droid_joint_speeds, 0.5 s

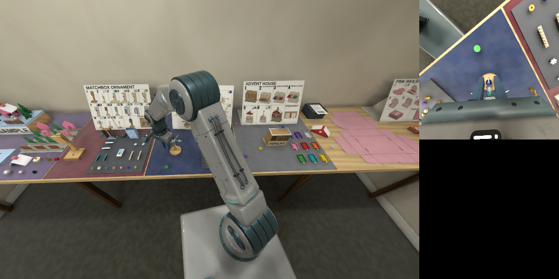R joints -23 37 9 97 -7 47 -105, 528 269 101, 0 0 -100, 64 77 1, 21. Torso joints 504. Base. Camera 0 134 712, 65 -14 -75, -21 -98 0

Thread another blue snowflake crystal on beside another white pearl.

[0.09, -0.16, -0.07, 0.09, 0.08, 0.07, 0.17, 0.81, 0.000, 0.000, 0.000, 0.000]
